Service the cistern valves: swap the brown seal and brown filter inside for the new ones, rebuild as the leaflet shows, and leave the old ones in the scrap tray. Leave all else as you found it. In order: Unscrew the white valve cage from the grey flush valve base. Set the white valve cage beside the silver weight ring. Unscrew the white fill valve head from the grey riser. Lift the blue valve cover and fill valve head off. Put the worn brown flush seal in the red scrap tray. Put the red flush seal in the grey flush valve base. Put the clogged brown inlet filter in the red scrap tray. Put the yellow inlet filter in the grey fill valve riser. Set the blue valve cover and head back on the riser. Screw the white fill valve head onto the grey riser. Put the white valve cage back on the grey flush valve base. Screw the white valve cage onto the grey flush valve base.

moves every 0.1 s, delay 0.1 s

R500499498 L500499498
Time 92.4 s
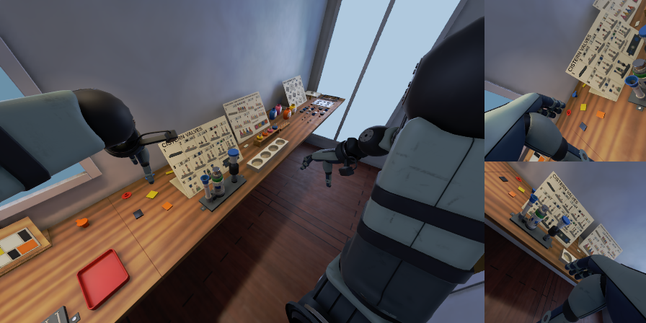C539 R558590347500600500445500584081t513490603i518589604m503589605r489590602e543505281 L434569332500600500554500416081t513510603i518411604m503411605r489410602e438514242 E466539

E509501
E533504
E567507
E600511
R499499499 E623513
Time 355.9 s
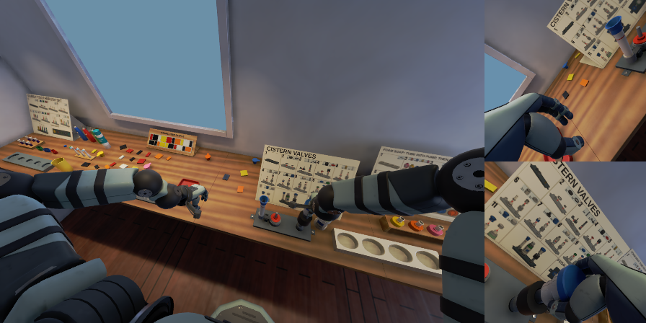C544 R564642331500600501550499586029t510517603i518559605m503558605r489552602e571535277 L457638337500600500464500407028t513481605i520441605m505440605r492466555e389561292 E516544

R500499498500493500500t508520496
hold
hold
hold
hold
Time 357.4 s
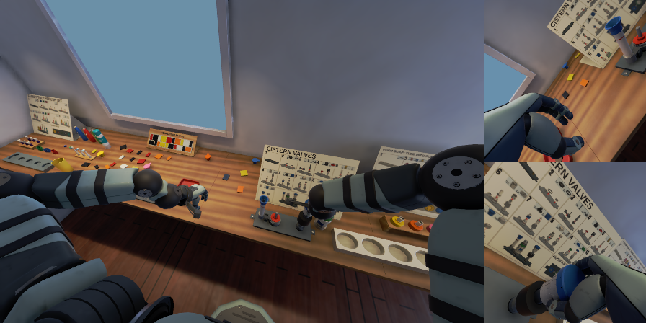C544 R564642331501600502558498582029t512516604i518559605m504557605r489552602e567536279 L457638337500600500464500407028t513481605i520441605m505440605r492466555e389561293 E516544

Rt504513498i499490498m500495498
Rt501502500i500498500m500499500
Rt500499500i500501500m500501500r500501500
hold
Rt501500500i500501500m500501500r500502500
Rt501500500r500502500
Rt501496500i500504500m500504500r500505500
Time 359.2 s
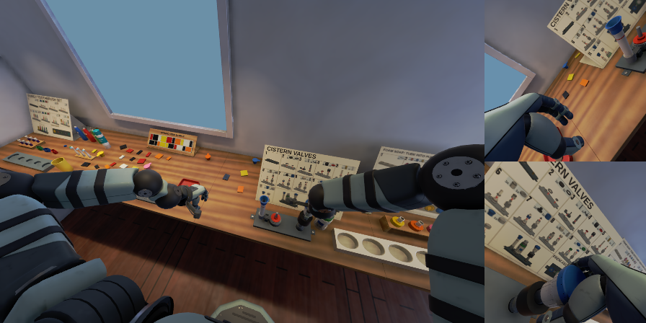C544 R564642331500600501558499581072t513497604i518581605m503581605r489582603e567536279 L457638337500600500464500407028t513481605i520441605m505440605r492466555e389561292 E516544

R500479497
R500470498
R502468499500498500500t500499500i500501500m500502500r501501500
R505472500500495500500
R509480501500491500500m500501500
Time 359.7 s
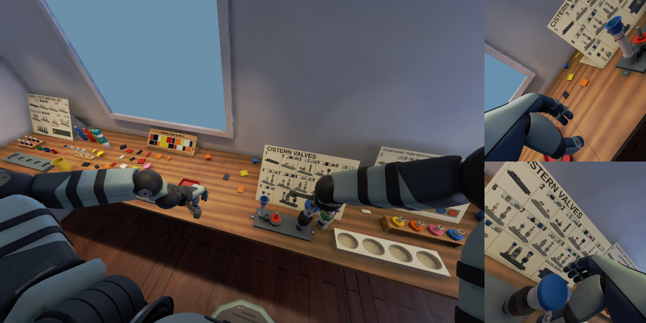C544 R565629331500600501557499582073t513496604i518582605m503582605r489582603e568528273 L457638337500600500464500407028t513481605i520441605m505440605r492466555e389561293 E516544

R515490503500486500500
R521496504500483501500
R524499504500482501500
R525499503500481500500
R525499502500481500500
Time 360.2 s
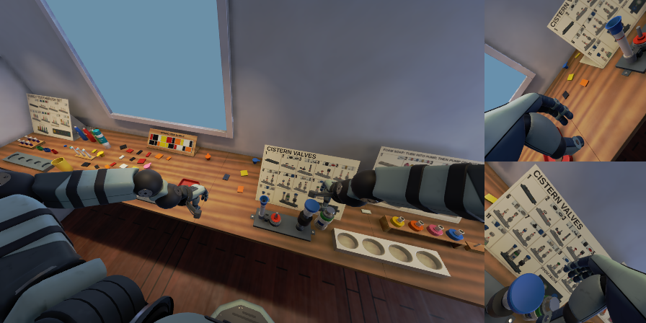C544 R573626333499600501532499595074t513496604i518583605m503583605r490583603e581526265 L457638337500600500464500407028t513481605i520441605m505440605r492466555e389561293 E516544

R524500502500481500500
R522501503500481500500
R519503503500481500500
R516505503500481500500
R514510502500480500500
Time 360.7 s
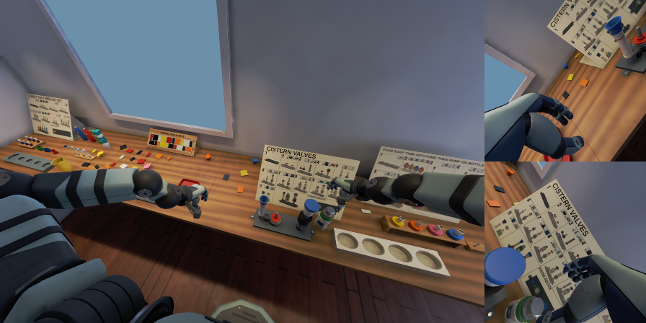C544 R585627335499600500498500600074t513496604i518583605m503583605r490583603e594530258 L457638337500600500464500407028t513481605i520441605m505440605r492466555e389561293 E516544

R515518501500480500500
R513527500500481500500
R509532500500483500500
R504531501500487500500
R501524500500492500500
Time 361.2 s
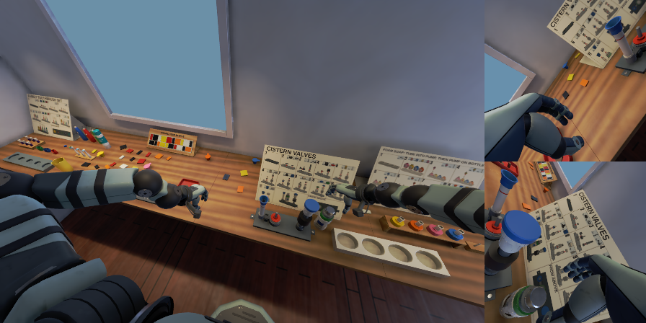C544 R590639336499600500465500594074t513496604i518582605m503583605r490583603e600541261 L457638337500600500464500407028t513481605i520441605m505440605r492466555e389561293 E516544

R499514500
R499506499500499500500
hold
hold
hold
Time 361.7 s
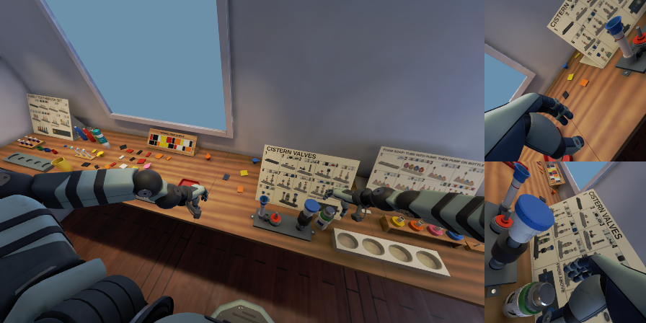C544 R591645337499600499460500592074t513496604i518582605m503583605r490583603e601547264 L457638337500600500464500407028t513481605i520441605m505440605r492466555e389561292 E516544

R500505498
R499511497501500500500
R499513497e503512503
R500512498e503512503
R500512498
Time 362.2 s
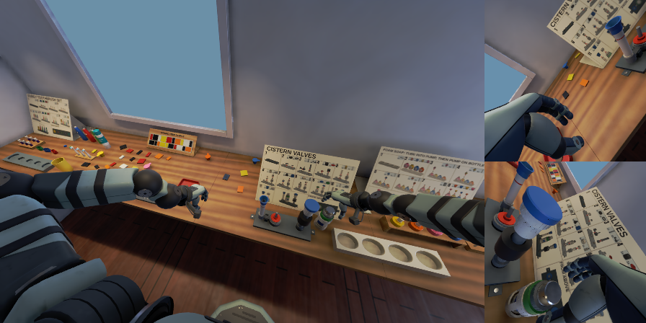C544 R590649336499600500460500592074t513496604i518582605m503583605r490583603e601550265 L457638337500600500464500407028t513481605i520441605m505440605r492466555e389561292 E516544

R500512498
R499512498
R499512499
R499512499
R500512499
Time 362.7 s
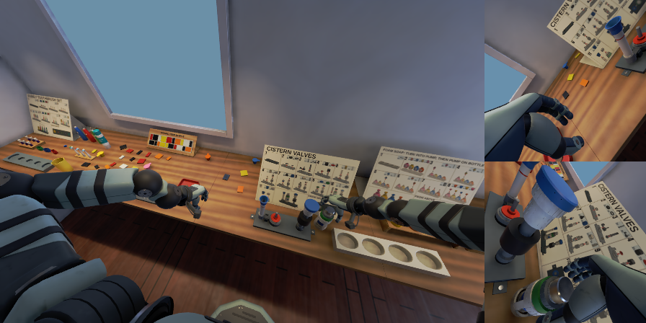C544 R590656336499600500460500592074t513496604i518582605m503583605r490583603e602555267 L457638337500600500464500407028t513481605i520441605m505440605r492466555e389561292 E516544

R500512498
R500512498
R500511498
R500511499
R500511500
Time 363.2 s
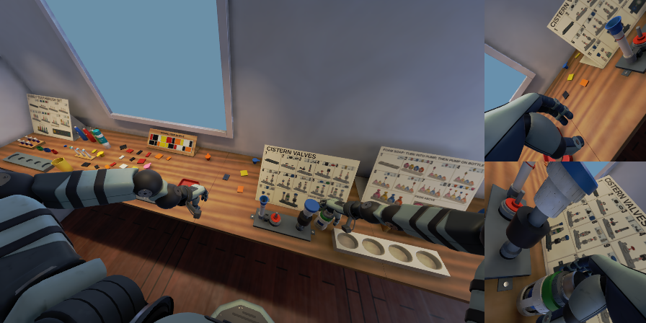C544 R590662336499600500460500592074t513496604i518582605m503583605r490583603e602560268 L457638337500600500464500407028t513481605i520441605m505440605r492466555e389561292 E516544

R500510499t500504500i500497500m500498500
R500506499t500508500i500494500m500494500r500496500
Rt500510500i500491500m500491500r500493500
Rt500511500i500490500m500489500r500490500
Rt500507500i500494500m500493500r500489500
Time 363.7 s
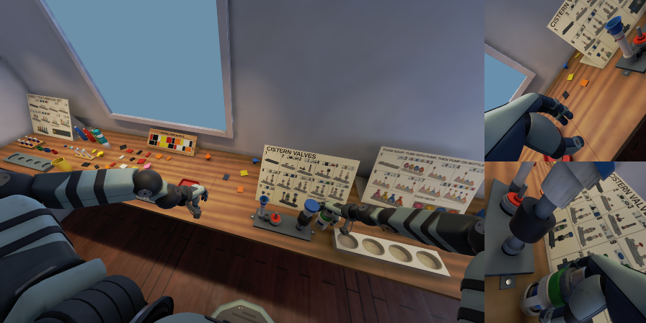C544 R590666336499600500460500592058t513504604i518575605m503576605r490578603e601563270 L457638337500600500464500407028t513481605i520441605m505440605r492466555e389561292 E516544

Rt500506500i500494500m500495500r500496500
R500498499t500508500m500498500r500496500
R500493499t502526496i500485499m500493499r500496500
R500487499t504542488i499476496m500488498
R500481499t504545484i499473494m500486497
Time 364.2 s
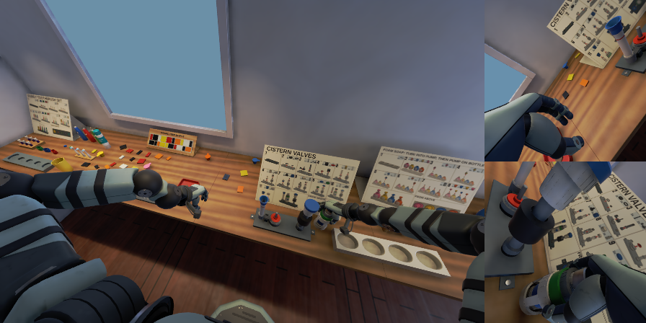C544 R590665336499600500460500592049t513510604i518571605m503571605r490568603e601562269 L457638337500600500464500407028t513481605i520441605m505440605r492466555e389561292 E516544

R500475499t504542485i499472494m501485497
R500471499t503538488i499475496m501486498r499497500
R500469500t503531491i499479497m501489498
R500474500t502523495i499484498m501491499
R500481499t501516497i500487499m501493499
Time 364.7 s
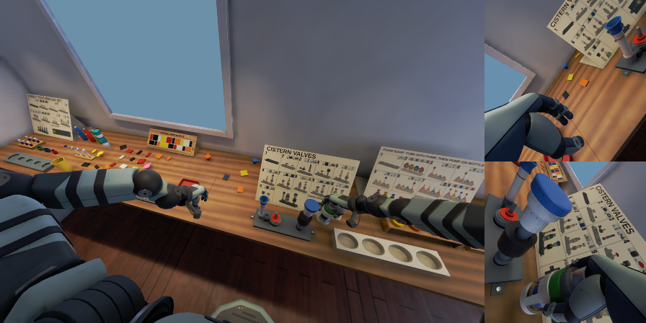C544 R590651336499600500460500592048t513511605i517572605m503571605r489565603e601553266 L457638337500600500464500407028t513481605i520441605m505440605r492466555e389561292 E516544

R500489498t500512498i500490499m501495499r501500499
Rt500509499i500492499m500496499
Rt500509500i499493500
Rt501514499i499490500m500495500
R500498499t502523496i499486499m500493499
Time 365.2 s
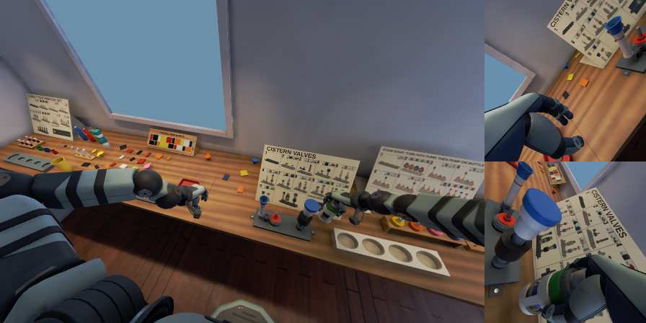C544 R590648336499600500460500592050t512508604i518571605m503571605r490565602e601549264 L457638337500600500464500407028t513481605i520441605m505440605r492466555e389561292 E516544

R500490498500499500500t503533492i499480497m501490498
R500479497t503536491i499479497m501489498e501489492
R500466497500499500500t502534491r500499500e500481488
R499456497500498500500t502531492i500480497e497475486
R499449500t502528494i500483498m500491499e494473485
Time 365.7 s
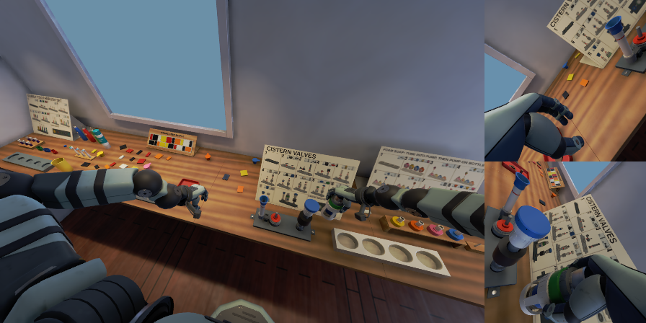C544 R590638335499600500459500591048t513510605i518571605m503571605r490565602e601544261 L457638337500600500464500407028t513481605i520441605m505440605r492466555e389561292 E516544

R498447501500498500500t501523495i499485498m500492498
R493447501500498500500t501520497i499487499m500493499
R485452500500498500500t501517498i499489499m501494499
R472465500500497500500t501515498i500490499
R460478501500496500500t501515498
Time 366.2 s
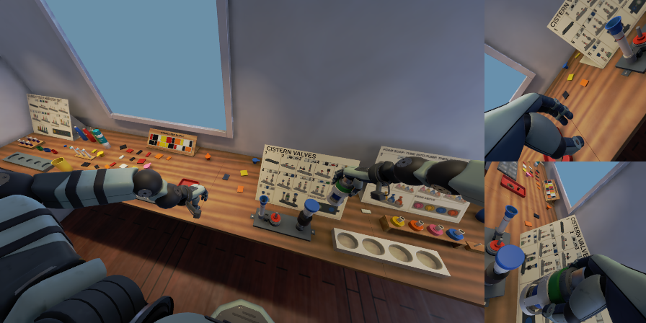C544 R586612336499600500455500590049t513509605i518571605m503571605r490564602e597529253 L457638337500600500464500407028t513481605i520441605m505440605r492466555e389561292 E516544

R451489502500496500500t501520497i499488499
R448495502500497500500t502525495i499484498m500492498
R448498502500497500500t502528494i499483498m500491498
R449498501500497500500i499482498
R448500500500497500500
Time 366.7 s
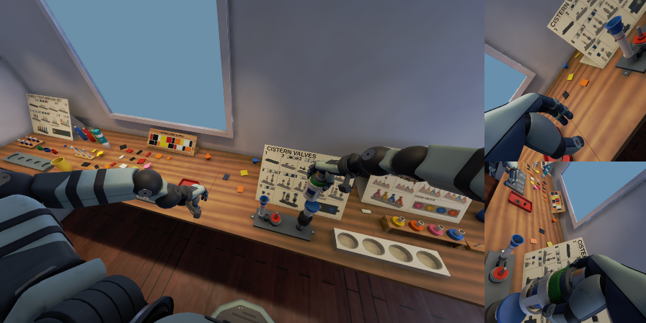C544 R560608338500600500450500586048t513510604i518571605m503570605r490564602e587523256 L457638337500600500464500407028t513481605i520441605m505440605r492466555e389561292 E516544

R448504500500497500500t502527495i499483498
R456515501500497500500t502525495
R468526500501497501500t501523496i499485498m501492499e489514523
R482539499501497501500t501522496i500486498m501493499e497522525
R494547499500497500500t501521497i500486499e500528526
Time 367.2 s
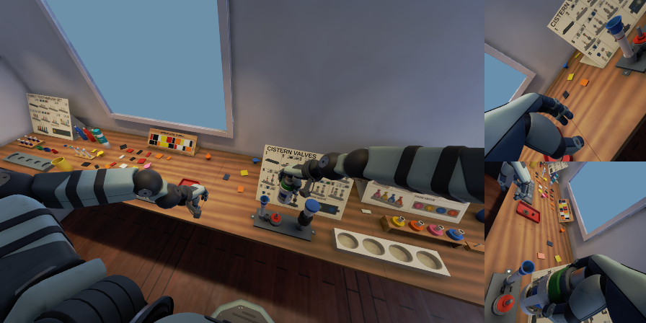C544 R538616339500600500445500584049t513509605i518571605m503571605r490564602e577524266 L457638337500600500464500407028t513481605i520441605m505440605r492466555e390561292 E516544

R500548498500497500500t501520497i499487499m500493499
R500542498t501519497
R500531498501498500500
R499519498t501522497i500486499
R500508498t502525496i500484499m501492499
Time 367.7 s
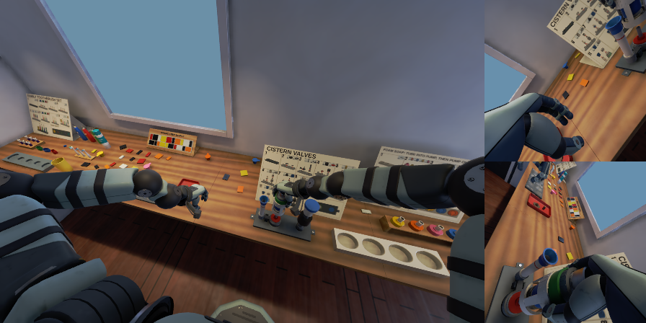C544 R536638339500600500441500581049t513509604i517571605m503571605r490564602e576537276 L457638337500600500464500407028t513481605i520441605m505440605r492466555e389561292 E516544

Rt502526495i500484498
Ri499483498m501491499
Rt502528493i499482497m500490498
hold
Rt502527494
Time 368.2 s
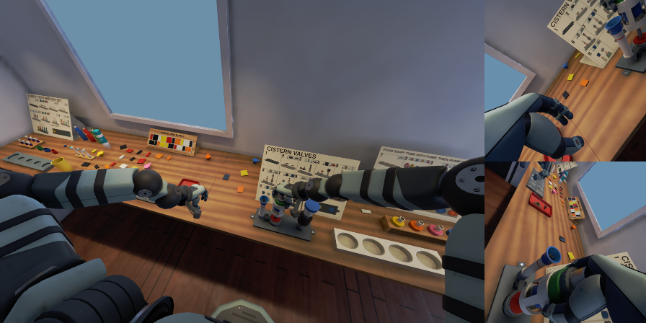C544 R537639339500600500441500581048t513510604i518571605m503571605r490564602e576539278 L457638337500600500464500407028t513481605i520441605m505440605r492466555e389561292 E516544

R501500499t502526495i499483498m501491499
R502502499t501523496i499485499m501492499
R502504498t501521497i499487499m501493499
R502505498t501518498i499488499m500494499
R501505498t501516498i499489499
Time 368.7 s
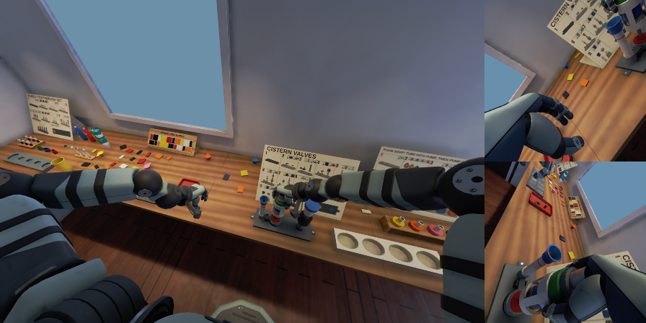C544 R537641339500600500441500581049t513509605i518571605m503571605r490564602e577540278 L457638337500600500464500407028t513481605i520441605m505440605r492466555e389561292 E516544

R500505498t501518498i499488499
R500505498t501522497i499486499m501493499
R500504499t502527495i499483498m501491499
R500504499t502530493i499482497m501490498
R500504499i499481497
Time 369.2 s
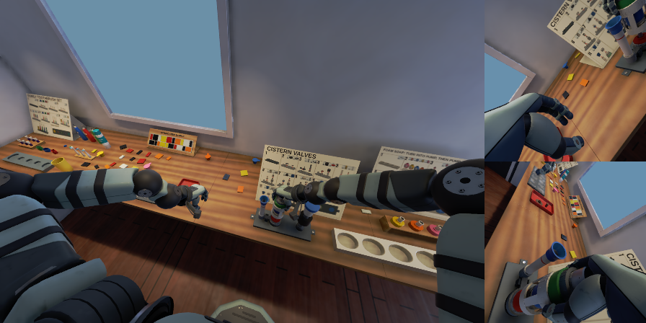C544 R537644339500600500441500581049t513510605i518571605m503571606r490564602e577542279 L457638337500600500464500407028t513481605i520441605m505440605r492466555e389561292 E516544

R500505498t502529493
R501505498t502527494i500483498m500491498
R501505499t502525495i500484498
R501505499t501523496i499486499m500492499
R501505499t501521497i499487499m501493499
